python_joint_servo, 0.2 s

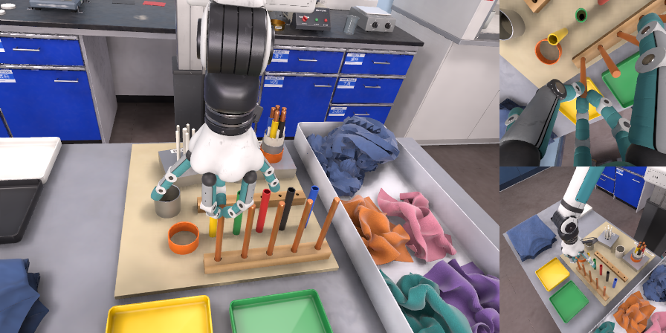R joints 8 52 87 0 40 -9, 653 -87 181, 0 0 -100, 100 1 0, 6, tips 0 -9 146, 95 -31 142, 7 10 147, -7 9 147, -97 -31 141. Torso joints 884. Camera 995 -156 548, -74 23 -63, 21 97 11
arm.servo_j([0.147, 0.914, 1.519, -0.002, 0.701, -0.154])
arm.gripper.move(0.006)
arm.move_thumb(0.000, -0.009, 0.146)
arm.move_index(0.095, -0.031, 0.142)
arm.move_middle(0.007, 0.010, 0.147)
arm.move_ring(-0.007, 0.009, 0.147)
arm.move_little(-0.097, -0.031, 0.141)
torso.move(0.884)

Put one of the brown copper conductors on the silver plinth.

arm.servo_j([0.147, 0.882, 1.532, -0.002, 0.720, -0.154])
arm.gripper.move(0.000)
arm.move_thumb(0.000, 0.005, 0.137)
arm.move_index(0.093, -0.030, 0.144)
arm.move_middle(-0.001, -0.001, 0.138)
arm.move_ring(0.001, -0.002, 0.138)
arm.move_little(-0.094, -0.030, 0.143)
